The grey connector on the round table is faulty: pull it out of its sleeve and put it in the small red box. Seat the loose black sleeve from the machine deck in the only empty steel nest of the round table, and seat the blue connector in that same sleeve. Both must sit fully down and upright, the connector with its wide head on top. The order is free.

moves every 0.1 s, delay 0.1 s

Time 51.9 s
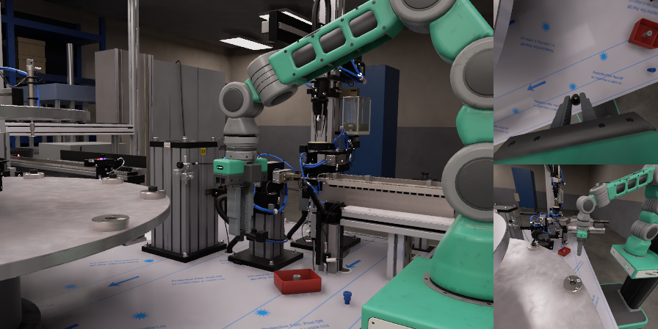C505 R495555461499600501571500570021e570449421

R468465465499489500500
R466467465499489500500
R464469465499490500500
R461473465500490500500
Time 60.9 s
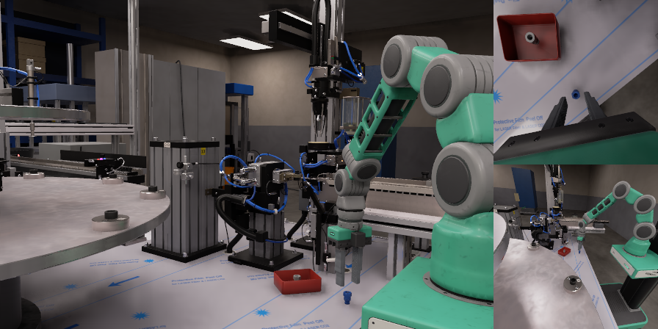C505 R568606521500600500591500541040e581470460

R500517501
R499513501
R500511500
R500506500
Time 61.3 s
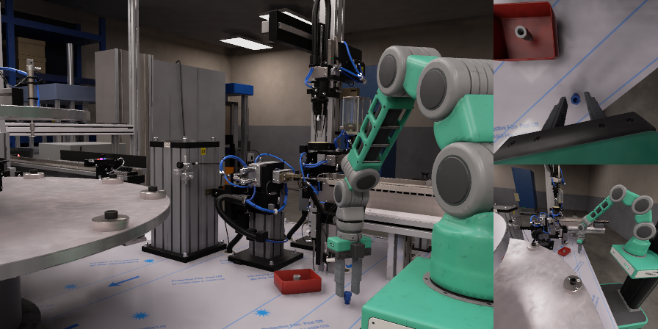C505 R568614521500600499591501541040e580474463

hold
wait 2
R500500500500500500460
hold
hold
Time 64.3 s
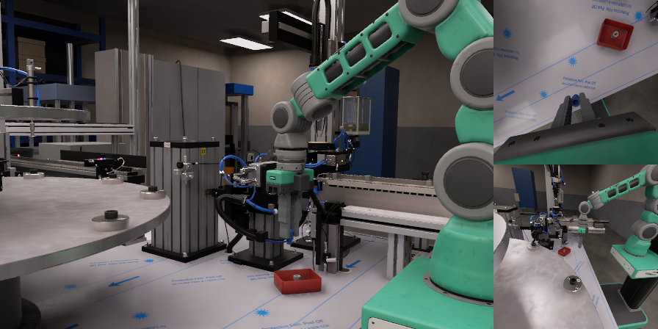C505 R523563485500600501575499566019e577449425

R459470468499492501500
R459469468499492501500
R459470468499492500500
R460470468499492500500
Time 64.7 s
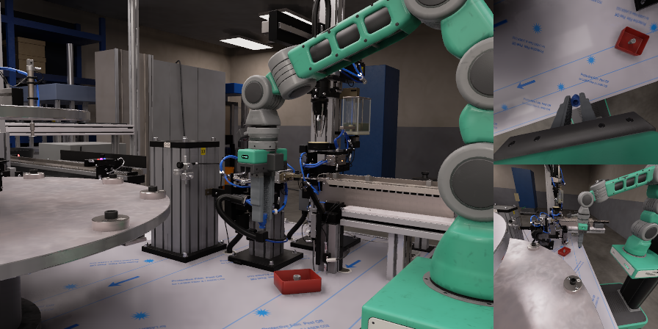C505 R506551472500600501568500574019e576448420

R460471468499492500500
R459471467499492501500
R458474467500492500500
R458476467500492500500
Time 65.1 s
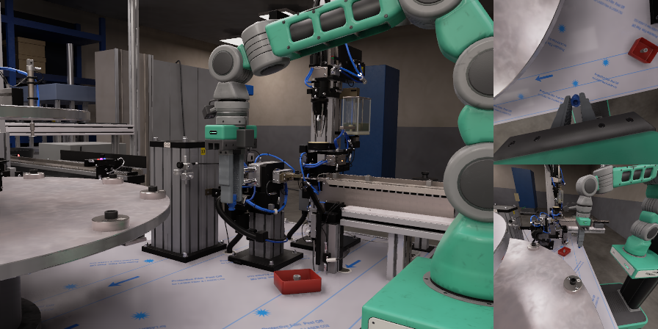C505 R490539458500600500559500581019e571448419

R457478466499492500500
R456481466499492501500
R455485466499493501500
R454489464500494501500
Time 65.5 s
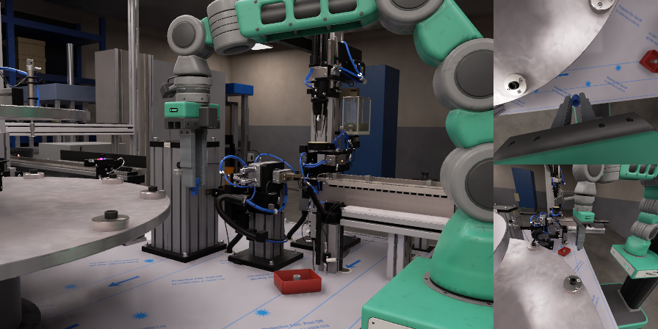C505 R472529445501600500549499587019e561451418

R455494464500495501500
R455500465500496501500
R458504467
R466506474
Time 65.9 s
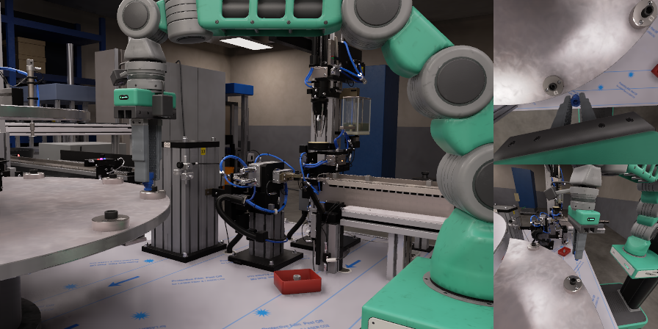C505 R454526430500600500543499590019e546459416

R476505482500499501500
R487504491
hold
hold
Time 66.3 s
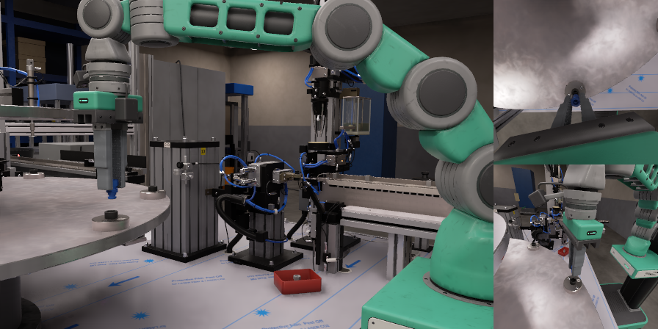C505 R443529421500600500541500591019e536466413

hold
hold
R500501500
R500503500
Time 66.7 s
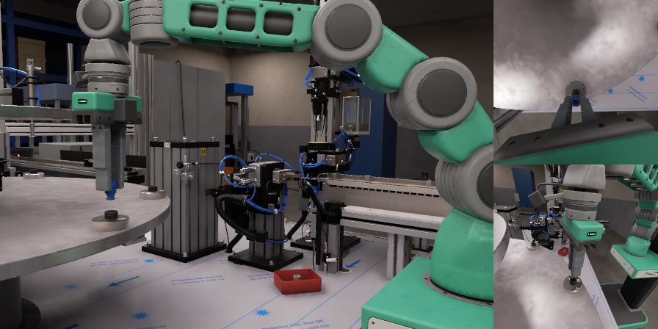C505 R443529421500600500541500591019e536466413

R500505501
R500506501
R500506501
R500506500
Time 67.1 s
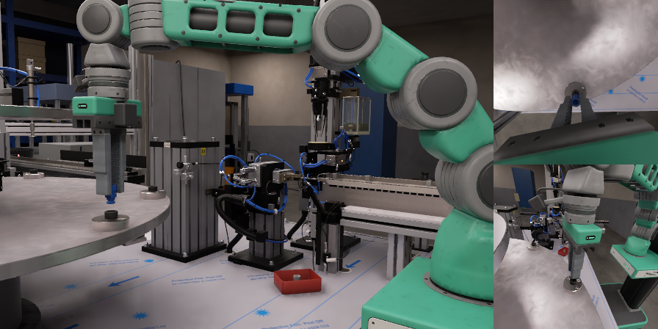C505 R443531422500600500541500591019e536467413

R500506500
R500506500
R500506501
R500506500
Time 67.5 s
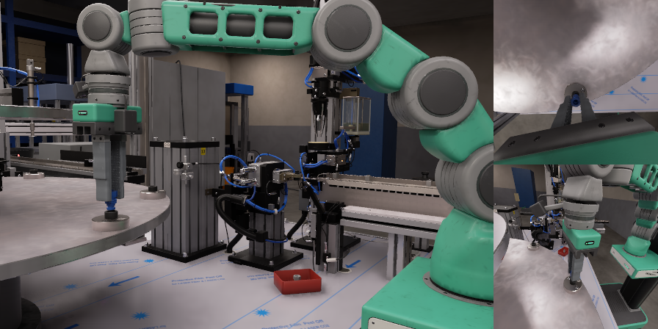C505 R443533422500600500541500591019e536467413

R500506500
R501506500
R501506500
R500506500
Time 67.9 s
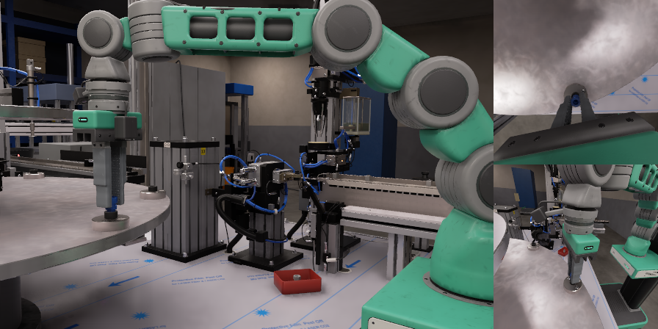C505 R443536422500600500541500591019e536467414

R499505500
R499507500
R499500500
hold
hold
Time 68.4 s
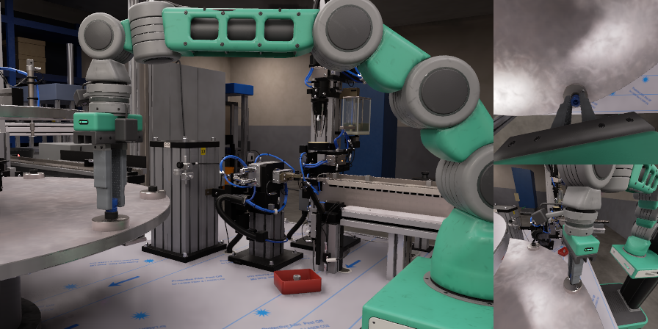C505 R443536422500600500541500591019e536467414

hold
hold
hold
R500501500500500500521
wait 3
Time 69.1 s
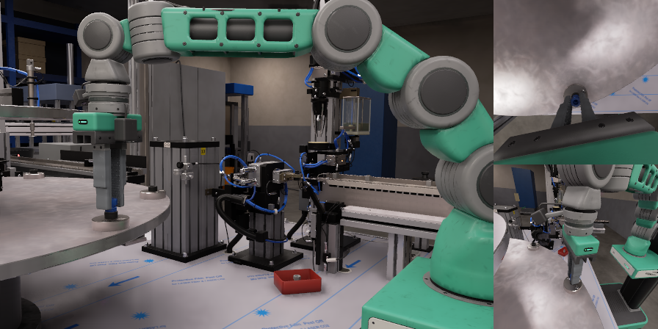C505 R443536422500600500541500591019e536467414

R500500501
hold
hold
hold
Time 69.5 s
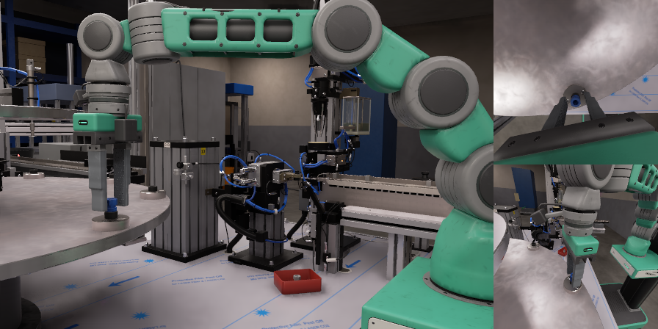C505 R443536422500600500541500591040e536467414

R500489499
R502476499
R506464497
R512461495
R517461492
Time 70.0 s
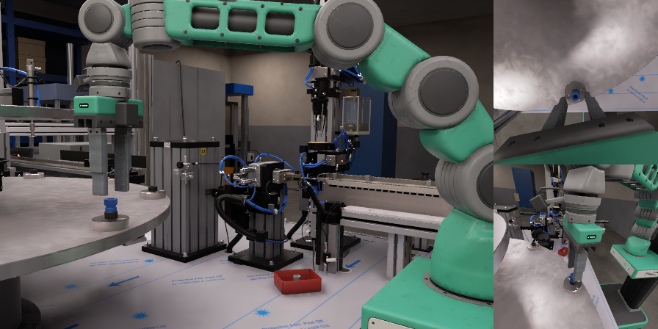C505 R444528421500600500541500591040e537465413

R522465491
R519472492
R514482494
R507492497
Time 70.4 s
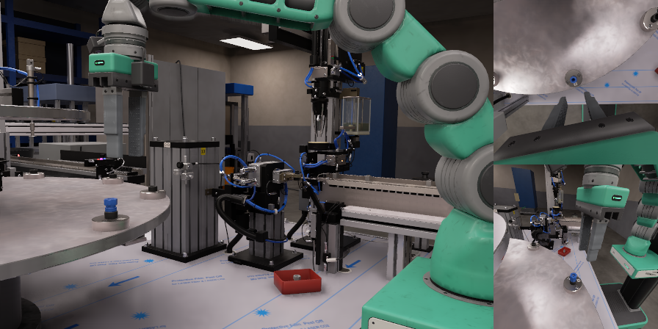C505 R451514418499600500541500591040e544459412

hold
R501500500
hold
hold
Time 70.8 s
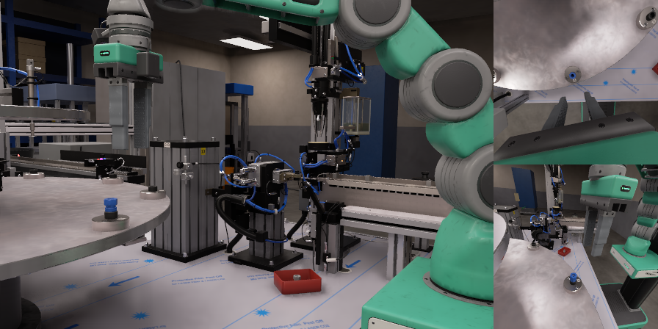C505 R453512417500600500541500591040e545458412

hold
hold
hold
hold
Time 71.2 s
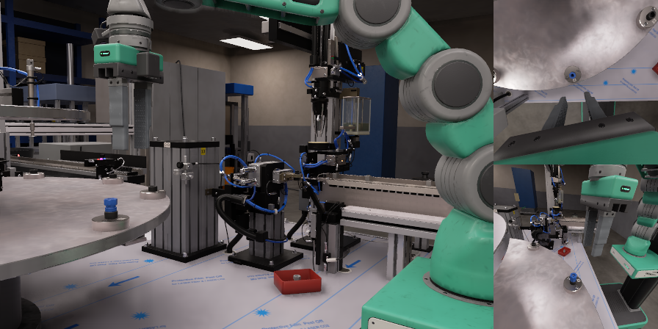C505 R453512417500600500541500591040e545458412

hold
hold
hold
hold
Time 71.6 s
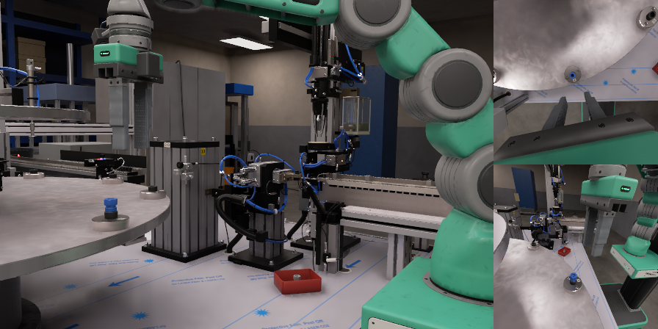C505 R453512417500600500541500591040e545458412

done
